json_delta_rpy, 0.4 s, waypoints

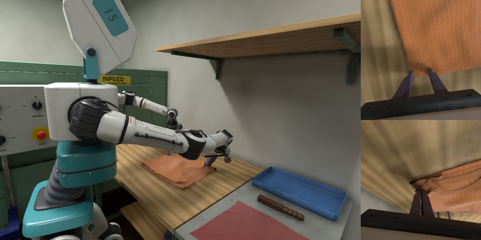R 646 12 793, 15 60 -79, -97 24 0, 4. L 539 271 782, 0 0 -100, -96 -28 0, 49. Base. Camera 21 -790 1257, 47 86 -21, 88 -47 3

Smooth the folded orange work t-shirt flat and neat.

{"right": {"position": {"x": 0.0, "y": 0.0, "z": -7.1}, "rotation": {"roll": 0.0, "pitch": -0.1, "yaw": -0.1}, "grip": 0.05}, "left": {"position": {"x": -0.4, "y": 0.5, "z": -2.2}, "rotation": {"roll": 0.0, "pitch": 0.1, "yaw": 0.0}}}
